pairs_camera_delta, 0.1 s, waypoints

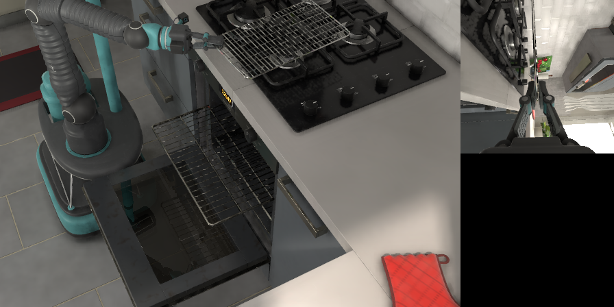R -34 -310 1628, 99 11 -13, -3 -64 -77, 5. Camera 2032, -1 -65 -76

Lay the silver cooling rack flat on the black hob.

position x=+18 y=-2 z=+15 rotation rx=+0.0 ry=+0.1 rz=-1.4 grip=-4
